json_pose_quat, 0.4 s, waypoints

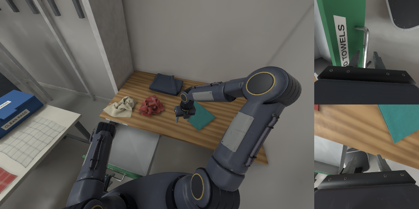R 439 -264 970, 0 0 -100, -8 -100 0, 60. L 263 239 704, 46 -26 -85, -73 43 -53, 39. Base. Head -12 48. Camera 50 -17 1601, 65 -14 -74, -21 -98 0
{"right": {"position": [0.439, -0.264, 0.970], "rotation": [0.001, -0.999, 0.042, 0.000], "gripper": 0.060}, "left": {"position": [0.263, 0.239, 0.704], "rotation": [0.138, -0.480, 0.834, -0.237], "gripper": 0.039}, "base": [0.000, 0.000, 0.000], "head": [-0.210, 0.838]}

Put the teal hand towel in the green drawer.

{"left": {"position": [0.257, 0.246, 0.755], "rotation": [0.098, -0.519, 0.826, -0.197], "gripper": 0.042}, "head": [-0.211, 0.840]}
